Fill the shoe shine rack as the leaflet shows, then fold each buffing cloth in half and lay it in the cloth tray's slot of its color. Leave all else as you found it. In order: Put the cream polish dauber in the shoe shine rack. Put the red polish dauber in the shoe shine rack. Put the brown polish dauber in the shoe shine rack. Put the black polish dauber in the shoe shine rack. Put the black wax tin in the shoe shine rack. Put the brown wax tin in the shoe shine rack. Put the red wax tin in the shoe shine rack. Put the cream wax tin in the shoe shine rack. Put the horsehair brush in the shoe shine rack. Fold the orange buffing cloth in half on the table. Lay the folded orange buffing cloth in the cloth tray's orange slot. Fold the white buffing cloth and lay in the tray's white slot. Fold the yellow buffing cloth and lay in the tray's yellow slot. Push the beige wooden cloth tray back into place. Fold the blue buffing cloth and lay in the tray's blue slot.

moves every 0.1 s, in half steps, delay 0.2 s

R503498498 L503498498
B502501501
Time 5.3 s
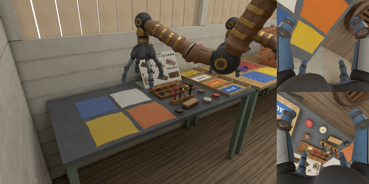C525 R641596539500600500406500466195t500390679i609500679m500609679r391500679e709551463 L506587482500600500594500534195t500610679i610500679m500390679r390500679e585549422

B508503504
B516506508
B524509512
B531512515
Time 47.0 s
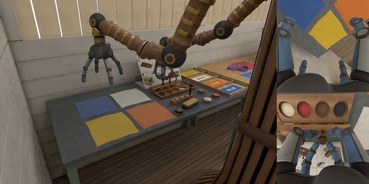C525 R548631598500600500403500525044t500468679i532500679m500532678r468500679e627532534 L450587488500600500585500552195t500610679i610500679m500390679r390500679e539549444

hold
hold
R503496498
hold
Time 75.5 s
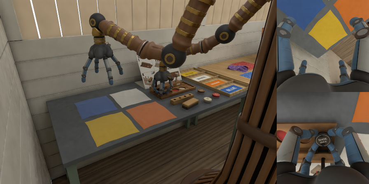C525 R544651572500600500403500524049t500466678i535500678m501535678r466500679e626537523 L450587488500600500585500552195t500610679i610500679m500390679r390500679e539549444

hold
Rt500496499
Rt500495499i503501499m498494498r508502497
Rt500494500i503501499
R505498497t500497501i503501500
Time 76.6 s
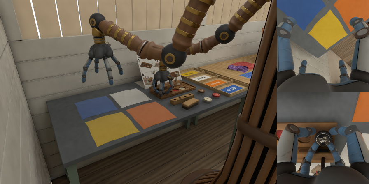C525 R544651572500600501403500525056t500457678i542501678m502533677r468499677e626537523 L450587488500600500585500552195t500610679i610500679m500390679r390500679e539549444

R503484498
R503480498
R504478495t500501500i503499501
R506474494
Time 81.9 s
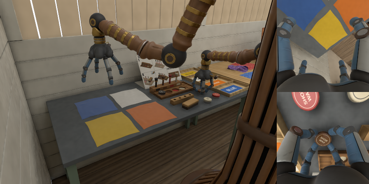C525 R625654584500600500403500525051t500466679i536500679m500537679r465500680e672556494 L450587488500600500585500552195t500610679i610500679m500390679r390500679e539549444

Rt500504499i497500499m500493498r507500498
Rt500509497i491500496m500488496r513500496
Rt500512495i486500493m500483493r518500493
hold
Rr517500493
hold
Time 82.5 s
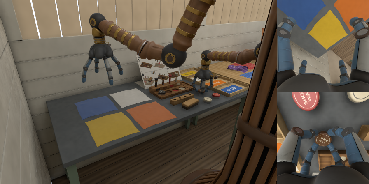C525 R625654584500600500403500525048t500467679i534500678m500535679r466500679e672556494 L450587488500600500585500552195t500610679i610500679m500390679r390500679e539549444

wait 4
R502490499
R502478499
R501464497
R500456496
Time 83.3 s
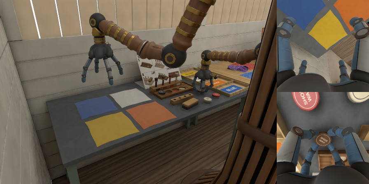C525 R625652584500600500403500525048t500467679i534500678m501535678r466500679e672556493 L450587488500600500585500552195t500610679i610500679m500390679r390500679e539549444

R488448495
R475450491
R456466488
R444486486
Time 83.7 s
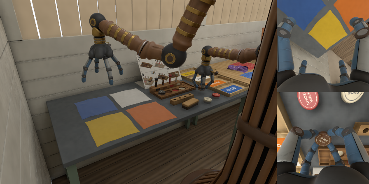C525 R622641583500600501403499525048t500467679i534500678m501535678r466500679e672556492 L450587488500600500585500552195t500610679i610500679m500390679r390500679e539549444

R437496482
R437498482
R437498482
R438498484
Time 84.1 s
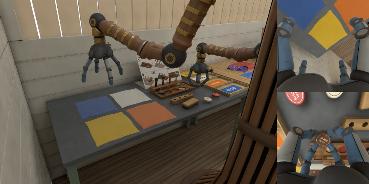C525 R610639579500600501403500525048t500467679i534500678m501535678r466500679e669555495 L450587488500600500585500552195t500610679i610500679m500390679r390500679e539549444

R438500484i487501495
R439500481
R437500482
R437498482
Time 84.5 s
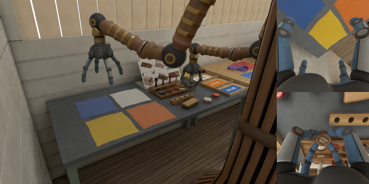C525 R596640576500600500403500525048t500467679i534500678m501535678r466500679e664555499 L450587488500600500585500552195t500610679i610500679m500390679r390500679e539549444

R438496484
R438498484
R438498487
R439498488
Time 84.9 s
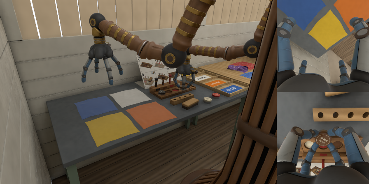C525 R582640572500600500403500525048t500467679i534500678m501535678r466500679e658553504 L450587488500600500585500552195t500610679i610500679m500390679r390500679e539549444

R439498502
R443502516
R452510534
R463518544
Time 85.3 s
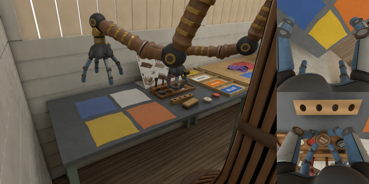C525 R567640572500600501403500525048t500467679i534500678m501535678r466500679e648549511 L450587488500600500585500552195t500610679i610500679m500390679r390500679e539549444

R476520539
R489522525r518499492
R498520513
R502512503
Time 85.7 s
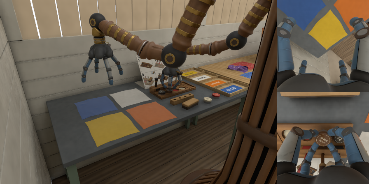C525 R560645580501600500403501525048t500467679i534500678m501535678r466500679e639544520 L450587488500600500585500552195t500610679i610500679m500390679r390500679e539549444

R503504498
R503500498
hold
hold
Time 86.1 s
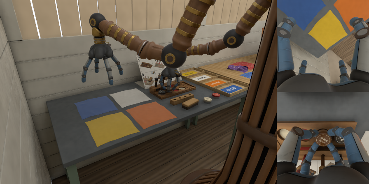C525 R559647581500600500403500525048t500467679i534500678m501535678r466500679e639544521 L450587488500600500585500552195t500610679i610500679m500390679r390500679e539549444

hold
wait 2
R504500500
R504504500
R503504501
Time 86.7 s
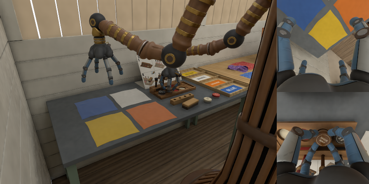C525 R559648581500600500403500525048t500467679i534500678m501535678r466500679e639544521 L450587488500600500585500552195t500610679i610500679m500390679r390500679e539549444

R502504499
R502504499
R502506499
R503506501
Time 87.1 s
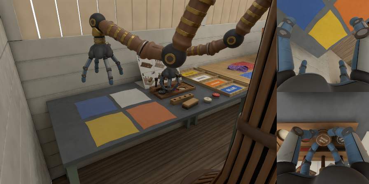C525 R559650581500600500403500525048t500467679i534500678m501535678r466500679e638543521 L450587488500600500585500552195t500610679i610500679m500390679r390500679e539549444

R504504500t501510496i488501495r518500492
R504504500
hold
R503498498
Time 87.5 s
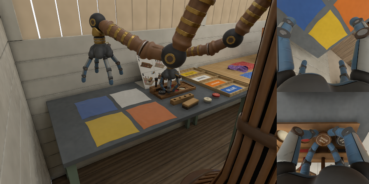C525 R559651581500600500403500525048t500467679i534500678m501535678r466500679e638543522 L450587488500600500585500552195t500610679i610500679m500390679r390500679e539549444

hold
hold
hold
hold
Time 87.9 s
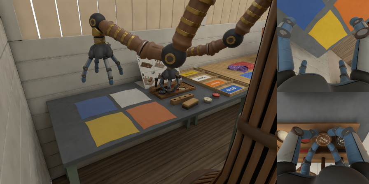C525 R559651581500600500403500525048t500467679i534500678m501535678r466500679e638543522 L450587488500600500585500552195t500610679i610500679m500390679r390500679e539549444

hold
Rt501508497i491501497m499488496r513500495
R503496498t500503499i497500499m500496499r505500498
R503494498t500499500i501500500m500501500r499500500
R503492498t500499500i501500500r499500500
R503484498t500498500i502500500m500501500r498500500
R503478498t500498500i502500500m500502500r498500500
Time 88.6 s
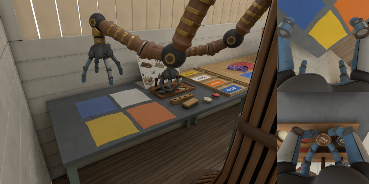C525 R560650581500600500403500525052t500466679i536500679m501537679r465500679e638543521 L450587488500600500585500552195t500610679i610500679m500390679r390500679e539549444

Rt500497500i503500500m500503500r497500500
R503496498t500496500i502500500m499502500r497500500
hold
hold
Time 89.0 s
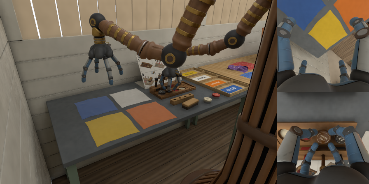C525 R560647581500600500403500525057t500462679i539500679m501539679r462500679e639544520 L450587488500600500585500552195t500610679i610500679m500390679r390500679e539549444

R502488499t500498500i502500500m500502500r498500500
R504478495t500495500i505500500m500504500r495500500
R514474481t500496500m500504500
R525476463
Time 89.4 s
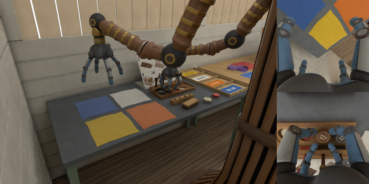C525 R560645580500600500403500525062t500459679i541500679m500541679r459500679e640545520 L450587488500600500585500552195t500610679i610500679m500390679r390500679e539549444

R538480449
R548484443
R560488455
R569492473
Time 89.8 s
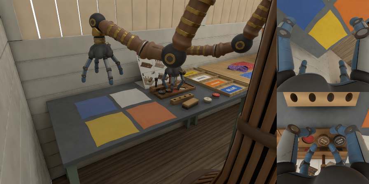C525 R567640571499600501403499525067t500456679i544500679m500543679r456500679e651550509 L450587488500600500585500552195t500610679i610500679m500390679r390500679e539549444

R576496485
R580500492
R580500496
R580500496
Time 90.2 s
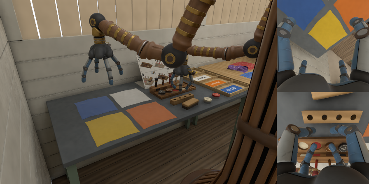C525 R583639566499600501403499525067t500456679i544500679m500544679r456500679e662554499 L450587488500600500585500552195t500610679i610500679m500390679r390500679e539549444

R580502496
R580504496
R578502496
R577498494
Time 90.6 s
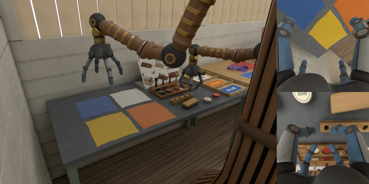C525 R602640566499600500403499525067t500456679i544500679m500544679r456500679e671556490 L450587488500600500585500552195t500610679i610500679m500390679r390500679e539549444

R576498492
R577498494
R577498494
R579498495
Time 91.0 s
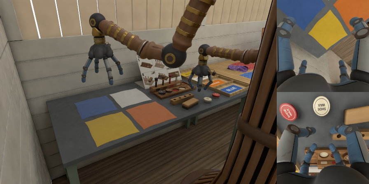C525 R617639565499600500403499525067t500456679i544500679m500544679r456500679e678556481 L450587488500600500585500552195t500610679i610500679m500390679r390500679e539549444

R579498495
R579498497
R579502497
R576510497
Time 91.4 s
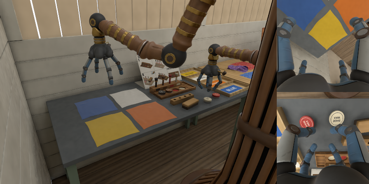C525 R636639564499600500403499525067t500456679i544500679m500544679r456500679e684555473 L450587488500600500585500552195t500610679i610500679m500390679r390500679e539548444

R563528497
R546548500
R523552501
R507546501
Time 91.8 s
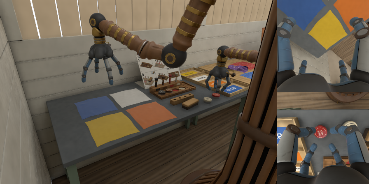C525 R647645563499600500403499525067t500456679i544500679m500544679r456500679e686554469 L450587488500600500585500552195t500610679i610500679m500390679r390500679e539548444

R502534499
R501522497
hold
hold
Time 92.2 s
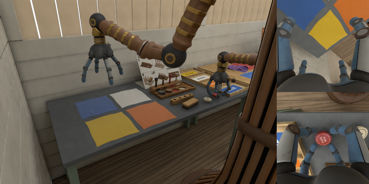C525 R648653564500600500403500525067t500456679i544500679m500544679r456500679e686554470 L450587488500600500585500552195t500610679i610500679m500390679r390500679e539548444

hold
R502500499
hold
hold
Rt500504500i497500500m500497500r504500500
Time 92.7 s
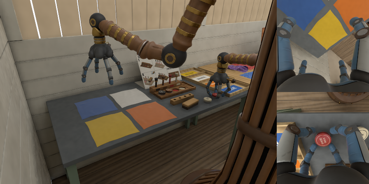C525 R648653563500600500403500525067t500456679i544500679m500544679r456500679e686554470 L450587488500600500585500552195t500610679i610500679m500390679r390500679e539548444

Rt500506500i495500500m500495500r506500500
Rt500506500i495500500m500495500r506500500
Rt500506500i495500500m500495500r506500500
Rt500506500i495500500m500495500r506500500
Rt500506500i495500500m500494500r506500500
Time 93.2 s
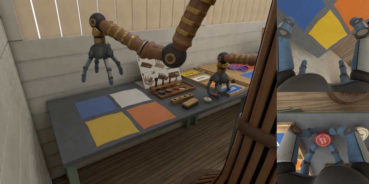C525 R648653563500600500403500525057t500463679i539500679m500539679r462500679e686554470 L450587488500600500585500552195t500610679i610500679m500390679r390500679e539548444

Rt500506500i495500500m500500499r501500499
Rt500500499i494500500
Rt500504498i496500498m499494498r507500497
Rt500507497i492500496m499486496r514500496
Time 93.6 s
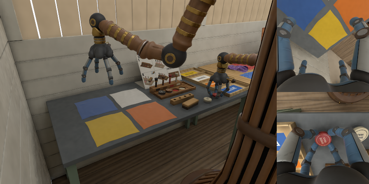C525 R648653563500600500403500525051t500467679i534500680m500538679r463500679e686554470 L450587488500600500585500552195t500610679i610500679m500390679r390500679e539548444

Rt500511496i487500494m500482494r519500493
Rt500512495i485500493m500482493r519500492
hold
Rm499483493
Rr517500493
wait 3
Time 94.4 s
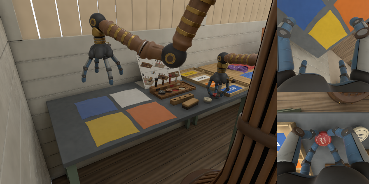C525 R648653564500600501403500525048t500468679i533500679m501536679r466500679e686554470 L450587488500600500585500552195t500610679i610500679m500390679r390500679e539548444

R502490499
R501478497
R501464497
R499452498
R484448504
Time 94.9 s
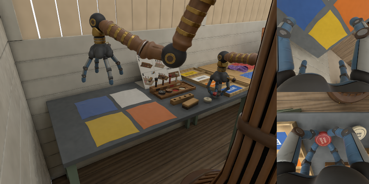C525 R648649563500600501403500525048t500468679i533500679m501536679r466500679e686554469 L450587488500600500585500552195t500610679i610500679m500390679r390500679e539548444

R464452509
R445468512
R435486515
R433496515
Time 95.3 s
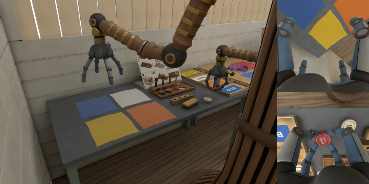C525 R640639565500600501403499525048t500468679i533500679m501536679r466500679e685555471 L450587488500600500585500552195t500610679i610500679m500390679r390500679e539548444

R432498517
R431500516
R431500516
R433498515
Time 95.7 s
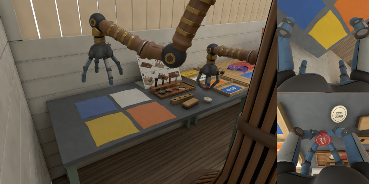C525 R624639569500600500403500525048t500468679i533500679m501536679r466500679e679556480 L450587488500600500585500552195t500610679i610500679m500390679r390500679e539549444

R433496515
R433498515
R433498515
R432498513
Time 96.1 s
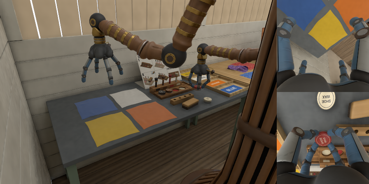C525 R609639572500600500403500525048t500468679i533500679m501536679r466500679e672556490 L450587488500600500585500552195t500610679i610500679m500390679r390500679e539549444

R433500515
R433500515
R434498516i486501494m498483494r517501493
R438500523
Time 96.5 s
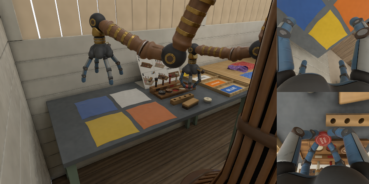C525 R591640576500600500403500525048t500468679i533500679m501536679r466500679e664554500 L450587488500600500585500552195t500610679i610500679m500390679r390500679e539549444

R440502531
R448506543
R459512550
R472518543
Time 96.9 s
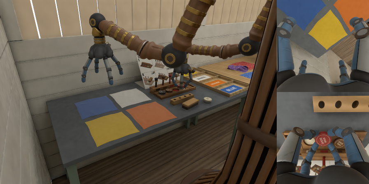C525 R579641583501600500403500525048t500469679i533500679m500536680r466500680e653551511 L450587488500600500585500552195t500610679i610500679m500390679r390500679e539549444

R484520529
R493520513
R499514503
R503506498
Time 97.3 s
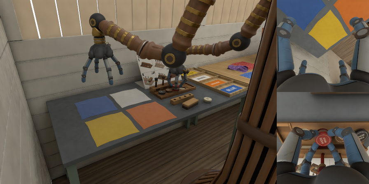C525 R574646590500600500403500525048t500469679i533500679m500536680r466500680e646547519 L450587488500600500586500552195t500610679i610500679m500390679r390500679e539549444

hold
R503498501501500502500
hold
hold
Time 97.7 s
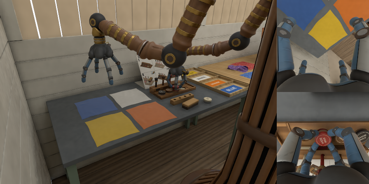C525 R574647590500600501403499525048t500469679i533500679m500536680r466500680e646547519 L450587488500600500585500552195t500610679i610500679m500390679r390500679e539549444

hold
R503498498
R503500498
R505500497
R506500499
R506502499
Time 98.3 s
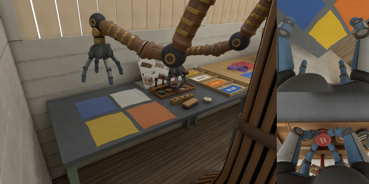C525 R575647590499600501403499525048t500469679i533500679m500536680r466500680e647547519 L450587488500600500585500552195t500610679i610500679m500390679r390500679e539549444

R506504499
R504506500
R503506501
R503506501
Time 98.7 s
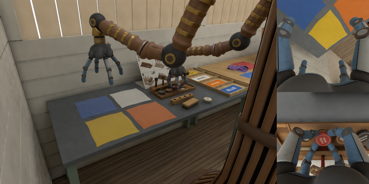C525 R575648590499600500403499525048t500469679i533500679m500536680r466500680e647547519 L450587488500600500585500552195t500610679i610500679m500390679r390500679e539549444

R503506498
R503506498
R503504498
R502504499i486500494m498482492r517501493
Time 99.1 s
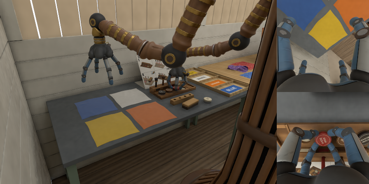C525 R575650590499600500403499525048t500469679i533500679m500536680r466500680e646547519 L450587488500600500585500552195t500610679i610500679m500390679r390500679e539549444

hold
R503498498
hold
hold
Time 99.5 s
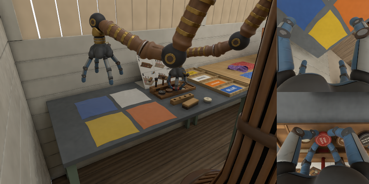C525 R575650590499600501403499525048t500469679i533500679m500536679r466500679e646547519 L450587488500600500585500552195t500610679i610500679m500390679r390500679e539549444

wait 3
Rt500508497i489500496m499486495r513501495
R503498498t500503499i496500499m500495499r505500499
R503494498t500499500i501500500m500501500r499500500
R503492498t500499500i501500500m500501500r499500500
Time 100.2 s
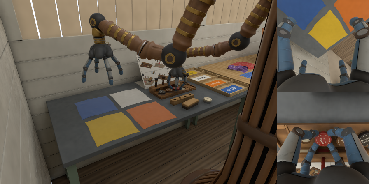C525 R575650590499600501403499525049t500468679i534500679m500537680r465500680e646547519 L450587488500600500585500552195t500610679i610500679m500390679r390500679e539549444

R503484498t500498499i502500499m500501499r498500499
R503478498t500498499i502500499m500502499r498500499
Rt500494500i505500500m500504500r496500500
R502494499i503500501m500502500r497500500
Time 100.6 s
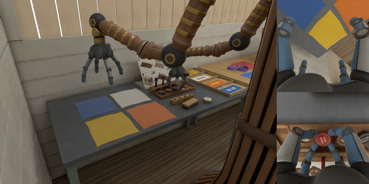C525 R576647589499600501403499525053t500466679i535500678m500538679r463500679e647547518 L450587488500600500585500552195t500610679i610500679m500390679r390500679e539549444

Rm500500499
Ri501500500m500499499r500500499
Rt500498500i503500500m500501500r498500500
R504490500t500495500i505500500m500504501r496500500
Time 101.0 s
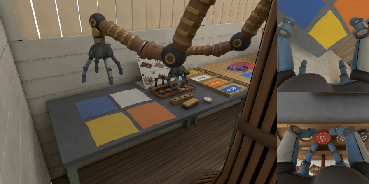C525 R575647589499600501403499525059t500461679i539500679m500540679r460500679e647547518 L450587488500600500585500552195t500610679i610500679m500390679r390500679e539549444

R507478496m500504500r496500500
R515474478
R527476458
R536482446
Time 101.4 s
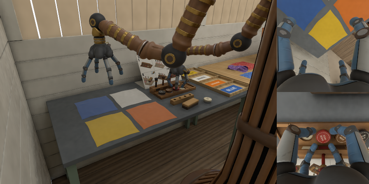C525 R576644589499600501403499525067t500456679i543500679m500543679r457500679e650549515 L450587488500600500585500552195t500610679i610500679m500390679r390500679e539549444

R543484442
R548490443
R553496447
R558500452
